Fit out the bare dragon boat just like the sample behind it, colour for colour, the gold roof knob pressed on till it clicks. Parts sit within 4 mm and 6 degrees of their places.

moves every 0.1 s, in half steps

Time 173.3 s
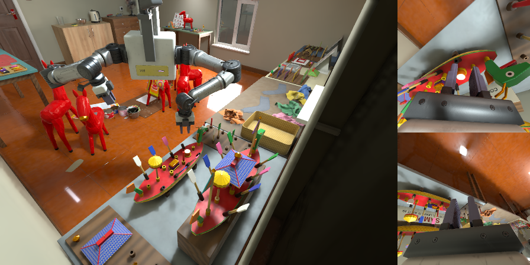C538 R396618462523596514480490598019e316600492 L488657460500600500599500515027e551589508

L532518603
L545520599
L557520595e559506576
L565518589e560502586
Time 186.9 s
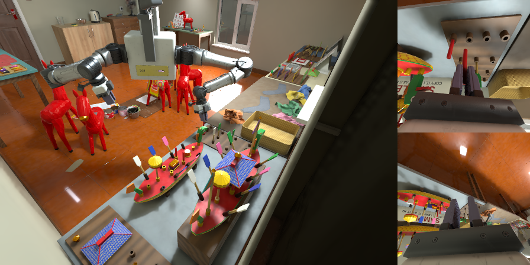C538 R396618463523596514480490598019e316600492 L516666500521594473579500561009e575596546

L463422436500506500500e480462441
L462422430500506500500e472462437
L462424430500506500500e468462439
L459428429500506500500
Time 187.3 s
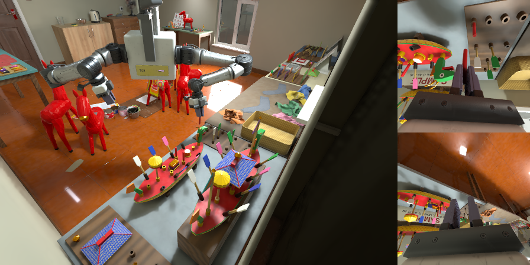C538 R396618462523596514480490598019e316600492 L508649486520594472582500557009e570588534

L455436424500506500500
L451448417500506500500
L449462409500508500500
L446476406498508501500e440482429
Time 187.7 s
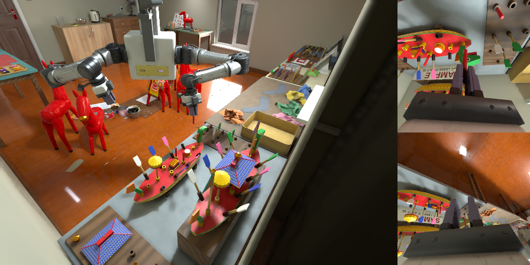C538 R396618462523596514480490598019e316600492 L498638468518594472585499553009e561582519

L446488406498506501500e439484433
L446496406498506501500e436492436
L445502404500506500500e430502436
L445510404500506500500e427508439
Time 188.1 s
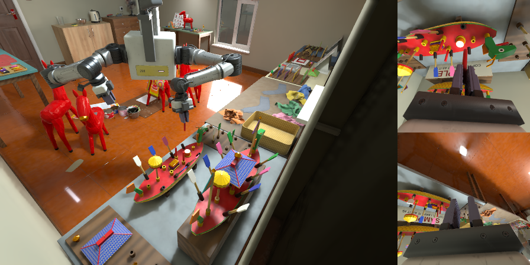C538 R396618462523596514480490598019e317600492 L487636448517594471587500550009e547580505

L446520406498508501500e423514442
L448528407498508501500e426520450
L449536409498506501500e420528451
L449542411497506499500e415530455
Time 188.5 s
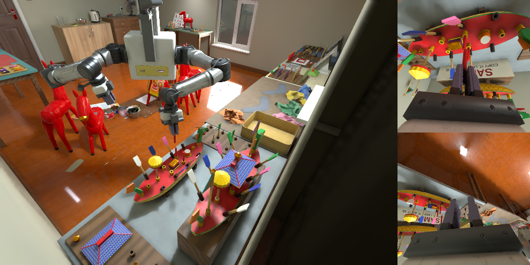C538 R396618462523596514480490598019e317600492 L475641428515594470589500545009e530584493

L451546415497506499500
L457546421498506501500
L466544437498506501500
L479548460
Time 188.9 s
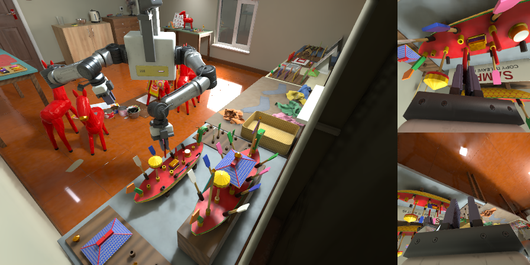C538 R396618462523596514480490598019e317600492 L466650411514594469591500541009e513591486

L490548480497504499500
L500538492
L503526497
L502514499
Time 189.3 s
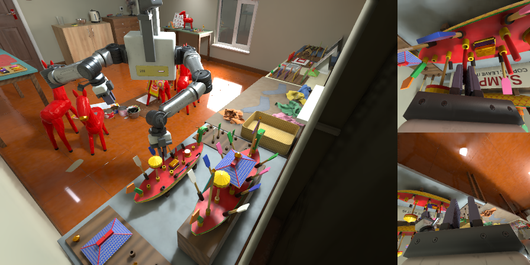C538 R396618462523596514480490598019e317600492 L465658409514594468592500540009e509597485

L500508500
hold
L501504502
hold
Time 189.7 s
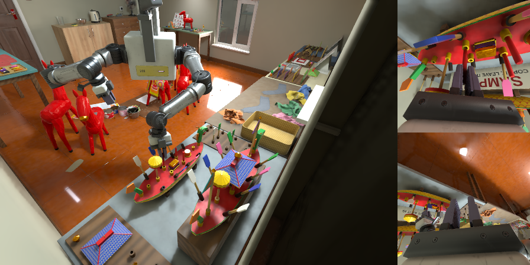C538 R396618462523596514480490598019e317600492 L465659409514594468592500540009e509597485

hold
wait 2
L499502498
L499506498
L500508500
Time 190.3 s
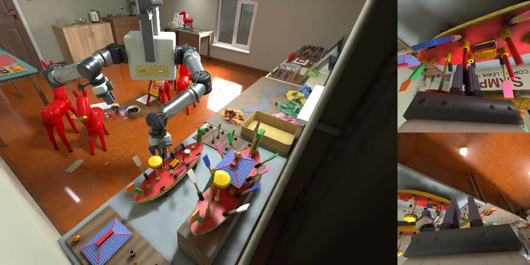C538 R396618462523596514480490598019e317600492 L465660408514594468592500540009e508598485

L500508500
L500508500
L500510500
L500512500
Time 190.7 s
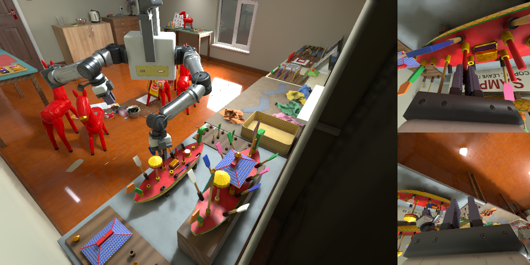C538 R396618462523596514480490598019e317600492 L465662408514594468592500540009e508599485

L500510500
L500510500e496498499
L500510500
L500510500
